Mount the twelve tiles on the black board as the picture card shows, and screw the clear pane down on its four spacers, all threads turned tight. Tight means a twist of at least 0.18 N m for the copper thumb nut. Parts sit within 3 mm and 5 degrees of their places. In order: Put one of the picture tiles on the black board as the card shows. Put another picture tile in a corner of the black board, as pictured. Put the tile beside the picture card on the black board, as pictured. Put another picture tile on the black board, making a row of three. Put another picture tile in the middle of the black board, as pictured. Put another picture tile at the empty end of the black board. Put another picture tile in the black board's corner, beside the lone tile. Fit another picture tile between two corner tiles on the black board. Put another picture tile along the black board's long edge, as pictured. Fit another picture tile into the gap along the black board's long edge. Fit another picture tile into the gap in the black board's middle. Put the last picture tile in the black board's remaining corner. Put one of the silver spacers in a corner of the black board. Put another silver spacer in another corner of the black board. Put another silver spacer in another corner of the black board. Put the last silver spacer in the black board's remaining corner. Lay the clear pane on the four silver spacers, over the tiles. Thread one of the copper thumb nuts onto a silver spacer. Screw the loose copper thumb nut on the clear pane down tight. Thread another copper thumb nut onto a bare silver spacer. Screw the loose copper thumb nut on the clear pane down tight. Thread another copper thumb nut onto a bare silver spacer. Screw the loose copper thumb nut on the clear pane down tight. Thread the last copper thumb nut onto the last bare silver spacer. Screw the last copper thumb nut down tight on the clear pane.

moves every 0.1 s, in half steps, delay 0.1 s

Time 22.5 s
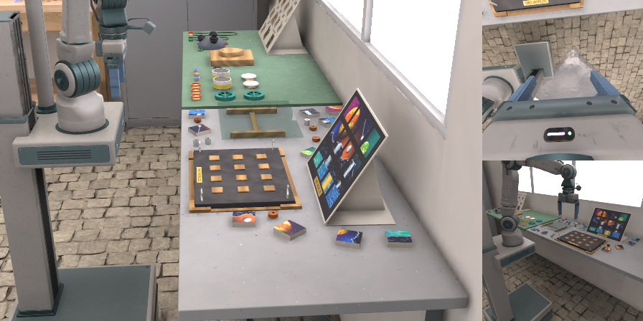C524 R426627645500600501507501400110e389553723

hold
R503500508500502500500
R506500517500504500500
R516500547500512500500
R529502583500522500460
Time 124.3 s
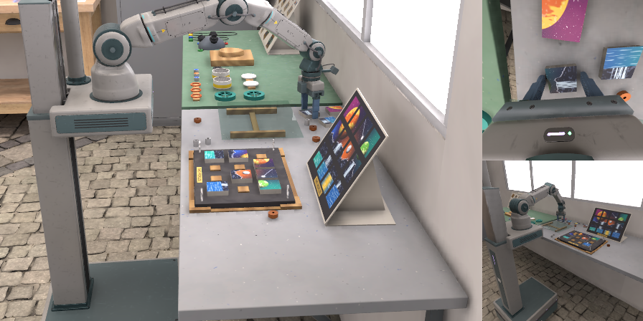C524 R562702802500600501537501407070e493599769

hold
hold
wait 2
R499480498
R498456499
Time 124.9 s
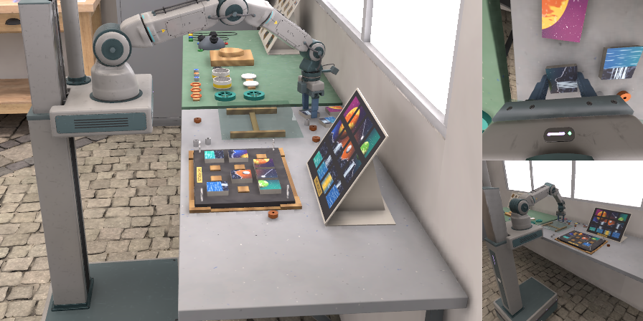C524 R562702802500600501537501407055e493599769

R496428495500502500500
R493416483500506500500e483440478
R482414449500518500500e475420458
R467428414501530502500
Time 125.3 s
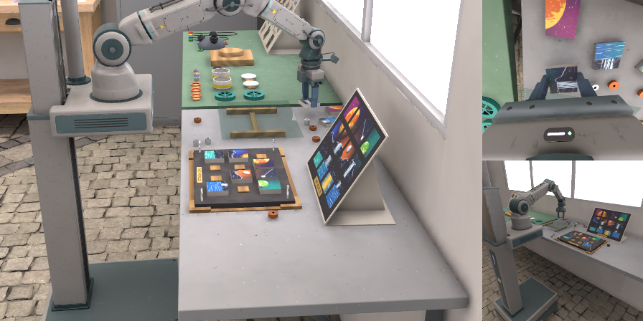C524 R562690801501600501535500407055e491590767

R457456386501538502500
R453486372501542502500
R451502366499544502500
R453502366498546501500
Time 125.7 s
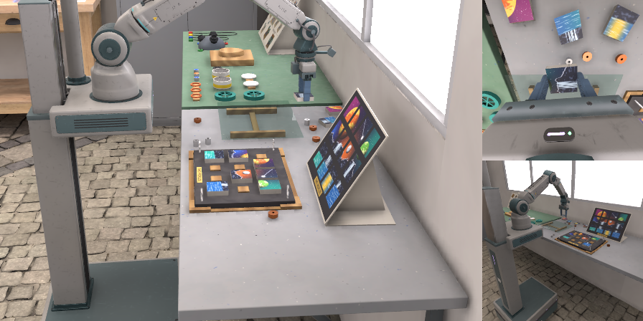C524 R554680779501600501511501401055e484573754

R452502368500546500500
R450504371500544500500
R450502369500544500500
R450498369500544500500
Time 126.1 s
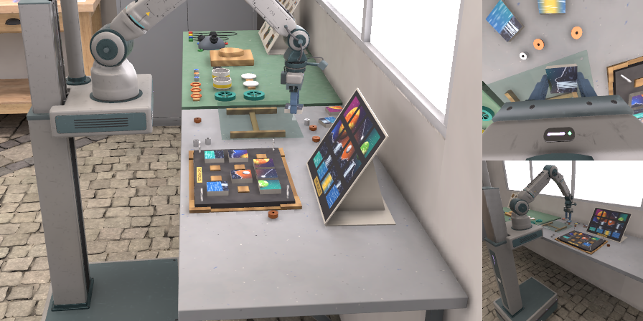C524 R544681752501600501479501402055e477564743

R447494368501544502500
R447496368499544502500
R450496369498544501500
R453496372500544500500e472490444
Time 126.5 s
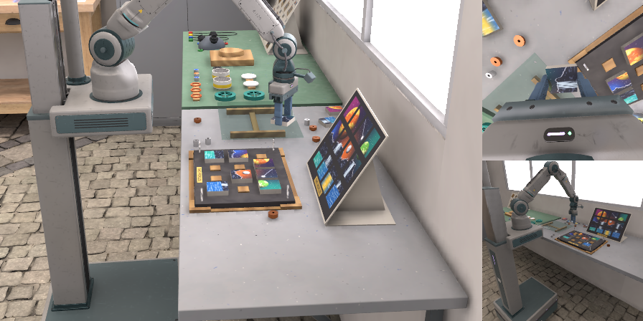C524 R533680724500600501449501414055e471559732

R454496370500546500500e473496439
R453498366500546500500e476500442
R452496368500544500500
R448496370500544500500
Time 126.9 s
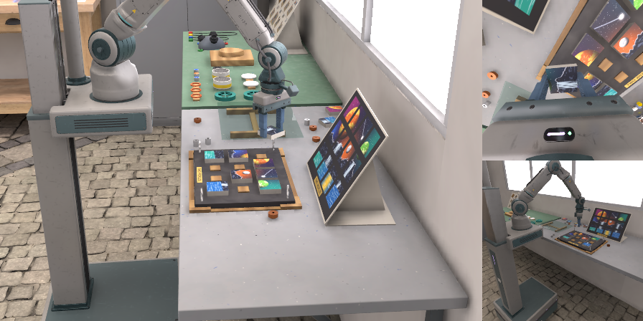C524 R523679697501600500424501435055e465558720

R449500367498544501500
R453504366498544501500
R456506369500544500500
R456508375500544500500
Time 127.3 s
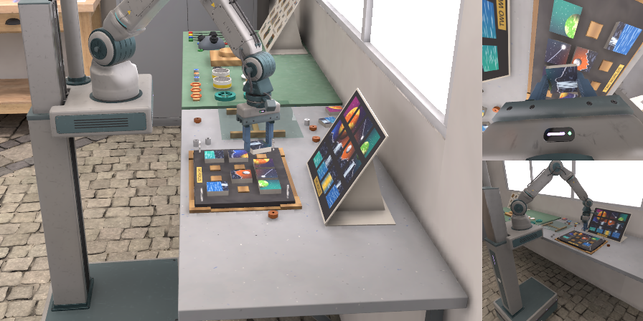C524 R513679670501600500407500463055e462560709

R461526401500538500500
R473544431498530501500
R486554462498518501500
R493550485
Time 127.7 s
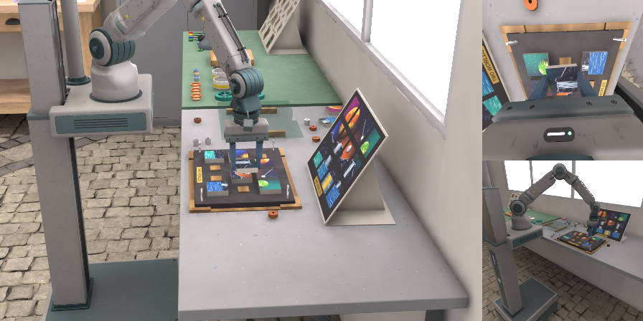C524 R505684649500600500401500489055e461568698

R499534496499502498500
R500516500
R500504500
R501502502
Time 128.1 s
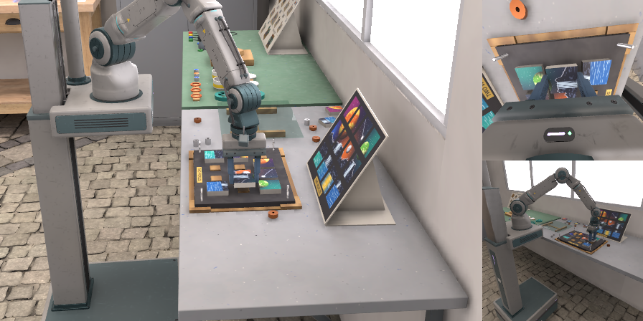C524 R504692646501600500400501493055e463572695

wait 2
R500500500
hold
R500502500
R498508501
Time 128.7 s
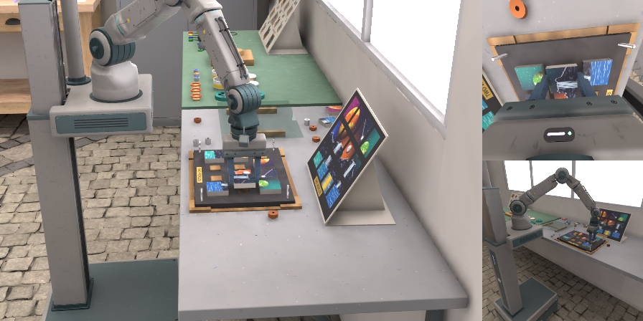C524 R504692647501600500400501493055e463572695

R498514501
R498518501
R500518500
R500516500
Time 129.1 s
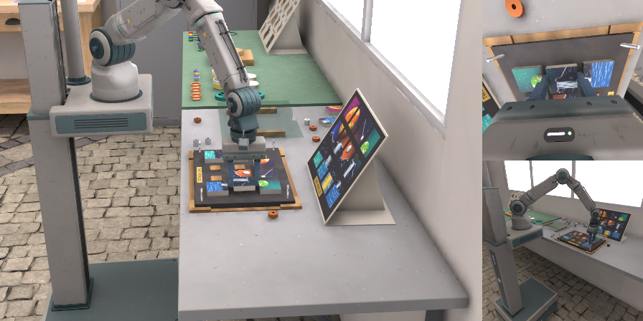C524 R504695647501600500400501493055e464574695

R500512500
R500508500
R500510500
hold
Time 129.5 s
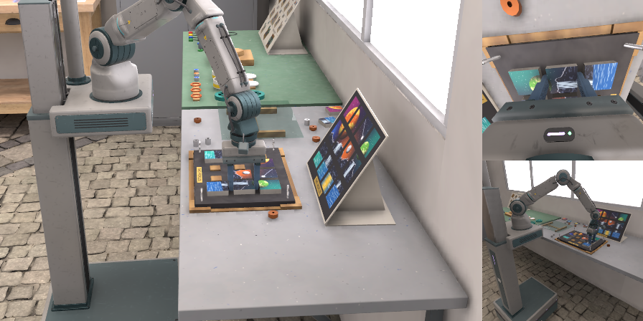C524 R504697647501600500400501493055e465575694

hold
R500502500500500500514
R500502500500500500506
hold
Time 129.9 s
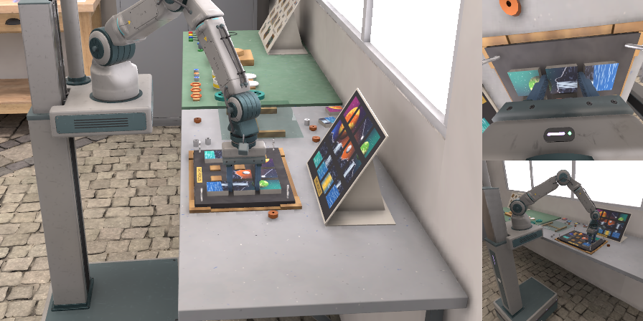C524 R504698647501600500400501493066e465576694

hold
hold
hold
R499486498
R502470499
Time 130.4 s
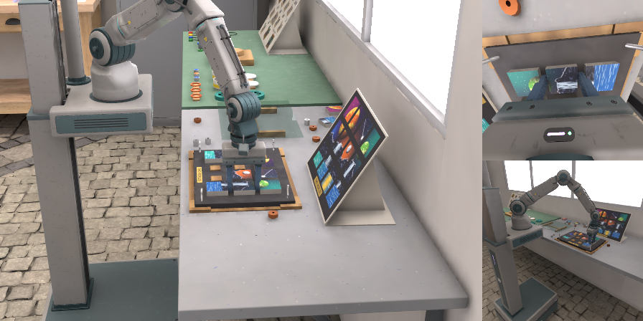C524 R504698647501600500400501493061e465576694

R504448505500496500500
R510440520500488500500
R526454551502466501500
R545476585504444501509
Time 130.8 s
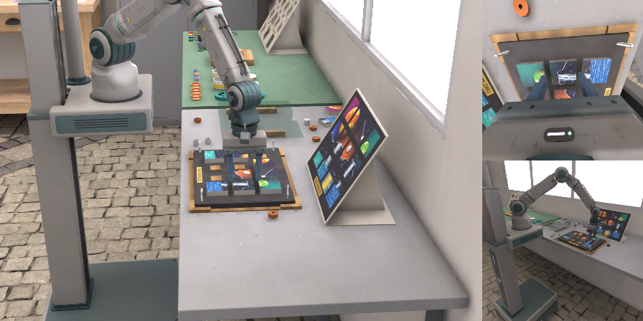C524 R505689648501600500401501489061e463570697

R559492610505426503500e509484531
R565498623505416503500
R568502626503412503500
R570502627503412503500
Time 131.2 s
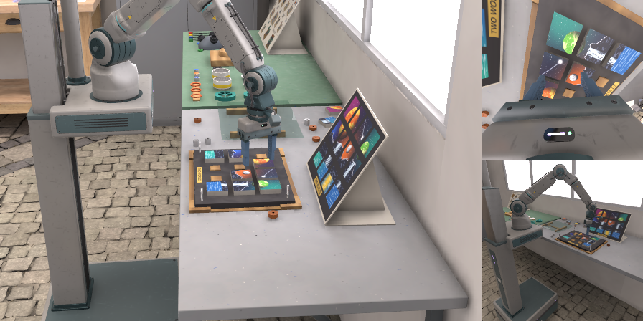C524 R516686669499600503417501444070e464566704

R571500625504412505500
R571496623504412505500
R569496625502412506500
R568498628502414506500
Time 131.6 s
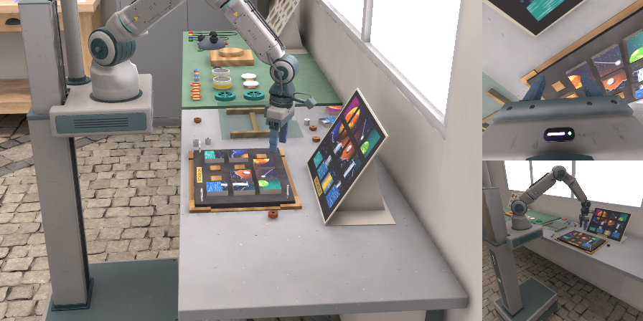C524 R530686694494600503468500405070e472568712

R570500627500414506500
R571500623499412504500
R569502623499412504500
R567504624497412505500
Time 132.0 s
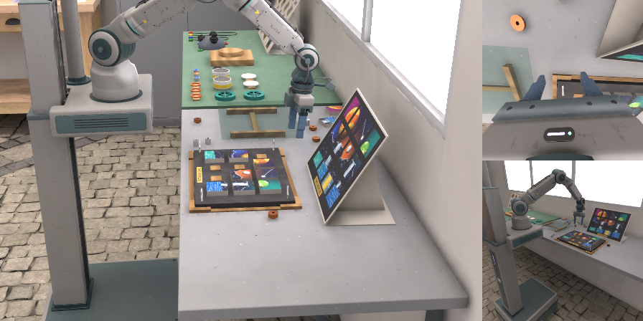C524 R545685721489599497530500405070e481574724

R568504626497414503500
R568502626497414503500
R567498624494412502500
R568498621494412502500
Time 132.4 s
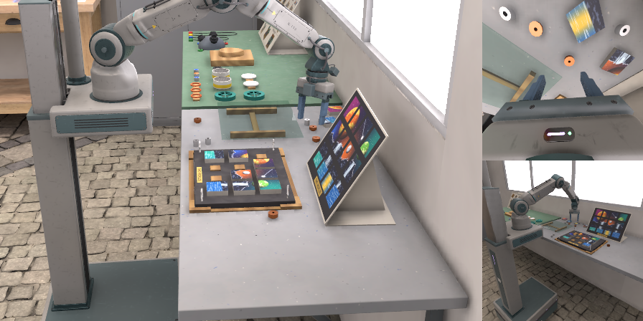C524 R559686746491599489581501441070e489584737

R568498619496412499500
R565502612496416499500
R553510591496426499500
R536522564496440499500
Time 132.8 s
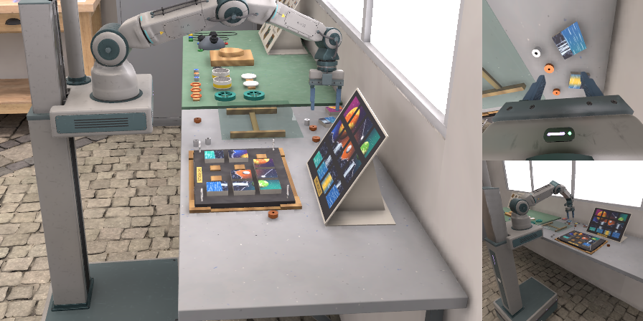C524 R573686771499598482600501500070e495598754

R519528534498462499500
R508528514499482498500
R503522503
R502512499
